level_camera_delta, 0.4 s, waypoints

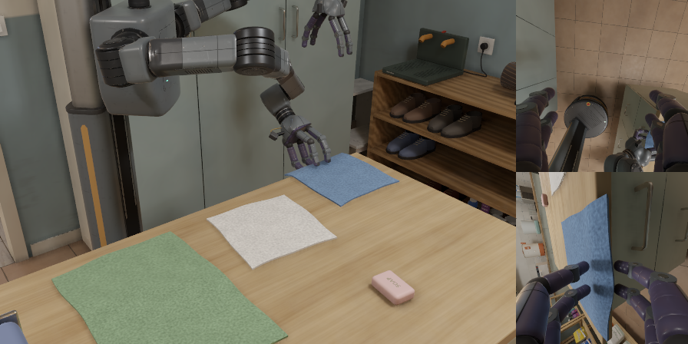R 176 758 1499, 48 57 -66, -33 82 47, 39, tips 22 -29 176, 22 29 176, -22 29 176, -22 -30 176. L 241 501 1927, 0 100 0, 66 0 -75, 151, tips 22 88 176, 22 -88 176, -22 -88 176, -22 88 176. Camera 759, 0 46 89, 100 1 0

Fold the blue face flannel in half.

R499495502500500500487t500507500i500493500m500492500r500507500 L500500500
